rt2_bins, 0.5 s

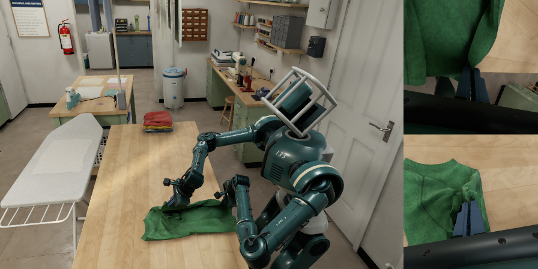R 552 -29 968, 44 -35 -83, 2 -92 39, 2. L 299 -54 923, 15 -47 -87, 1 -88 48, 4. Base. Camera 604 913 1790, -17 -87 -46, -98 18 2

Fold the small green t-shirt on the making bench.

0 128 167 113 110 122 131 250 128 145 122 100 128 128 255 128 128 128
